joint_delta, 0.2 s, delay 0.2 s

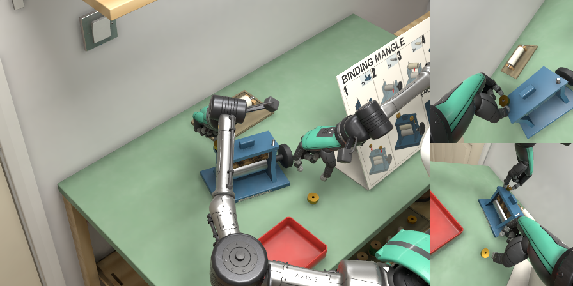R joints 114 32 -87 124 -115 82 -103, 454 24 923, 0 0 -100, 96 29 0, 26, tips 15 18 125, 16 75 126, 6 44 74, -10 40 66, -21 39 59. L joints 108 45 -80 89 81 -68 19, 641 139 954, 0 0 -100, -89 45 0, 16, tips 15 -25 124, 15 -69 126, 7 -43 74, -10 -40 66, -21 -39 60. Torso joints 150. Base. Camera -108 850 1967, 52 -49 -70, -68 -74 1

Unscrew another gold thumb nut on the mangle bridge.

Rt500500500i500500500m500500500r500500499l500500500 L500500500501499500503493t500496500i500506499m500500500r500500500l500500500 B500500500
